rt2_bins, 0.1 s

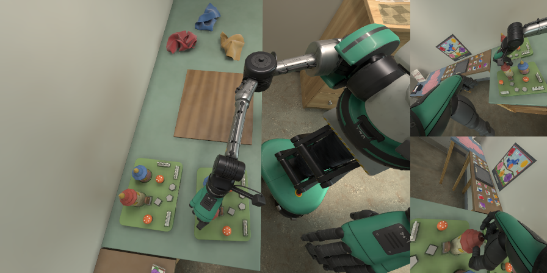R 657 16 152, 0 -1 -100, 86 52 -1, 24, tips 16 19 106, 16 74 108, 6 43 71, -10 41 62, -22 40 55. L 438 153 361, 0 0 -100, -100 0 0, 96, tips 15 12 123, 21 -106 124, 4 -106 125, -13 -107 122, -28 -104 102. Base. Camera 655 30 797, -12 -37 -92, -92 39 -3

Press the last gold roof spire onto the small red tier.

0 128 128 132 128 128 128 192 128 129 128 128 127 128 128 128 129 128 127 129 128 127 130 128 128 128 128 128 128 0 128 128 128 128 128 128 128 128 128 128 128 128 128 128 128 128 128 128
